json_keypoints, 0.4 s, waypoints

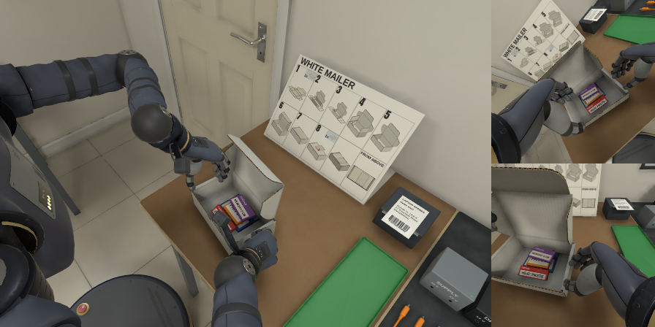R 451 -182 883, 0 58 -82, 99 -9 -7, 30, tips 15 24 125, 21 69 125, 4 69 125, -13 70 122, -28 72 109. L 423 -46 994, -10 1 -99, -99 8 10, 57, tips 15 -11 125, 21 -82 125, 4 -82 126, -12 -82 122, -27 -83 109. Base. Camera 245 -478 1569, 37 55 -75, 84 -55 1
{"right": {"points": [451.4, -251.1, 981.4, 426.5, -179.7, 885.0, 476.3, -184.4, 881.6], "thumb": [14.9, 23.9, 124.5], "index": [20.9, 69.2, 125.3], "middle": [4.1, 69.1, 125.4], "ring": [-12.6, 70.0, 121.6], "little": [-27.6, 72.3, 109.1]}, "left": {"points": [434.7, -47.6, 1113.5, 384.7, -43.0, 998.0, 460.7, -48.9, 990.3], "thumb": [14.9, -10.6, 124.6], "index": [21.0, -81.9, 125.4], "middle": [3.9, -82.5, 125.9], "ring": [-12.0, -81.8, 121.6], "little": [-27.2, -83.5, 109.1]}, "base": [0.0, 0.0, 0.000]}

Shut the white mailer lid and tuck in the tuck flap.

{"right": {"points": [450.2, -247.6, 974.3, 424.9, -176.5, 877.3, 476.9, -181.7, 874.1], "thumb": [12.6, 21.4, 124.7], "index": [20.6, 68.8, 125.3], "middle": [4.2, 68.9, 125.6], "ring": [-12.6, 69.9, 121.6], "little": [-27.7, 72.1, 109.1]}, "left": {"points": [480.2, -59.6, 1189.7, 432.5, -52.3, 1074.6, 499.8, -62.5, 1066.5], "thumb": [15.0, -14.0, 124.6], "index": [21.0, -79.2, 125.4], "middle": [3.9, -79.0, 124.9], "ring": [-12.1, -80.1, 121.6], "little": [-27.2, -82.1, 109.0]}, "base": [-0.1, 0.0, 0.000]}
